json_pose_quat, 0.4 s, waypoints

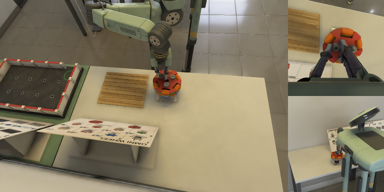R 534 -8 138, 0 0 -100, -16 99 0, 22. Base. Camera 1018 71 838, -45 -18 -88, -17 98 -12
{"arm": {"position": [0.534, -0.008, 0.138], "rotation": [0.000, -0.082, 0.997, 0.000], "gripper": 0.022}, "base": [0.000, 0.000, 0.000]}

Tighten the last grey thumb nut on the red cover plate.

{"arm": {"rotation": [0.000, 0.391, 0.920, 0.000], "gripper": 0.000}}
